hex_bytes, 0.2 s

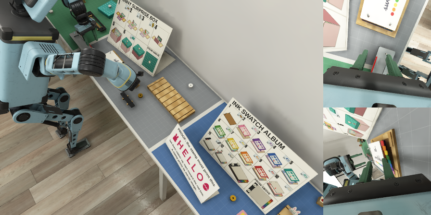R -242 1108 969, -44 39 81, 19 92 -34, 28. L -412 1084 1155, 16 97 -18, -74 0 -67, 51. Base. Camera 1168, 0 84 54, 100 0 0

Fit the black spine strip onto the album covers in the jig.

800800800800800800BEB61E80372681E7C366C94D800800800
